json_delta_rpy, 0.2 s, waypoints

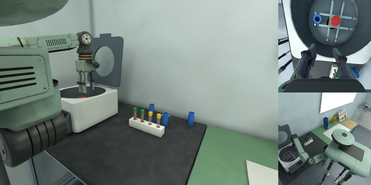R 623 204 200, 0 1 -100, 100 -7 0, 52. Base. Camera 68 -323 385, 89 36 -27, 38 -92 2

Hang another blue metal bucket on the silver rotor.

{"arm": {"position": {"x": 8.5, "y": -39.2, "z": 2.8}, "rotation": {"roll": -0.6, "pitch": 0.2, "yaw": 2.1}}, "base": {"forward": -0.2, "left": -0.1, "turn_left": 0.0}}
